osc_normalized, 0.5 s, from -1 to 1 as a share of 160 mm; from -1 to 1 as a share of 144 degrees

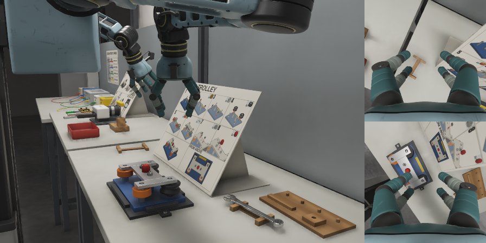R 309 -14 231, 11 22 -97, 90 -44 0, 50, tips 19 -33 131, 19 33 131, -19 33 131, -19 -33 131. L 397 429 224, 42 20 -88, 42 -91 0, 56, tips 19 36 131, 19 -36 131, -19 -36 131, -19 36 131. Base. Camera -11 -735 353, 42 89 -19, 90 -43 0

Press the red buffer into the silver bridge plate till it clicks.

done
